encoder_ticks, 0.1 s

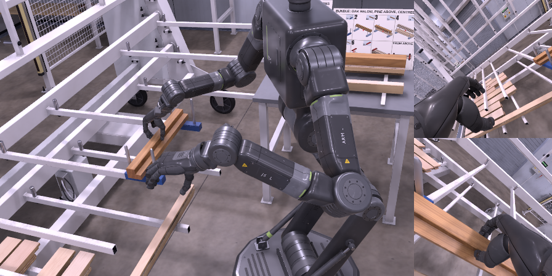R joints 15 31 -25 96 5 -76 58, 473 -298 121, -2 3 -100, 86 -50 -3, 28, tips 14 21 124, 22 64 125, 7 65 125, -10 43 56, -22 42 51. L joints 1 48 12 123 63 -63 -7, 431 314 350, 32 -14 -94, -84 41 -34, 60, tips 15 -9 124, 21 -84 125, 4 -84 125, -12 -85 122, -27 -87 109. Torso joints 390. Base. Camera 393 1243 1076, -7 -84 -54, -98 14 -10
2219,2398,1760,3145,2110,1184,2703,28,14,21,124,22,64,125,7,65,125,-10,43,56,-22,42,51,2056,2598,2181,3445,2761,1331,1973,60,15,-9,124,21,-84,125,4,-84,125,-12,-85,122,-27,-87,109,390,0,0,2048

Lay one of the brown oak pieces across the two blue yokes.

2221,2398,1761,3137,2109,1190,2702,25,14,20,124,22,65,125,7,66,125,-10,42,56,-22,42,51,2058,2597,2180,3444,2760,1330,1973,60,15,-9,124,21,-84,125,4,-84,125,-12,-85,122,-27,-87,109,390,0,0,2048
